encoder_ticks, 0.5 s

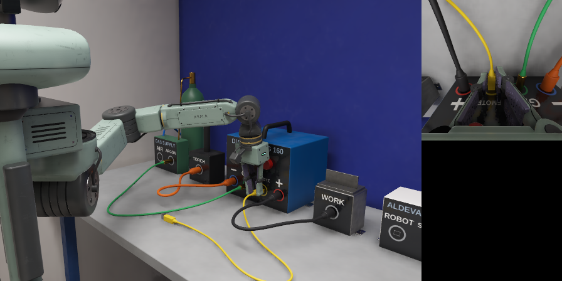R joints -47 99 82 98 -92 -90 -52, 781 -29 63, 17 0 -99, 1 100 0, 15. Torso joints 598. Base. Camera -45 -698 450, 67 71 -22, 72 -69 0
1516,3175,2982,3165,996,1019,1458,15,598,0,0,2048

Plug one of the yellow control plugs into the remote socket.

1515,3176,2980,3166,995,1018,1458,28,598,0,0,2048
